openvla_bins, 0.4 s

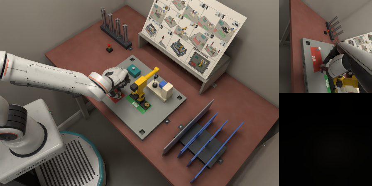R -96 -3 1063, 27 50 82, 2 -85 52, 1, tips 23 49 176, 23 80 178, 9 64 90, -14 61 79, -31 60 72. Base. Camera 956, 0 -53 -85

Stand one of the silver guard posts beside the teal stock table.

127 132 135 128 128 128 0 126 128 128 128 128 128 128 128 128 128 128 128 128 128 128 128 128 128
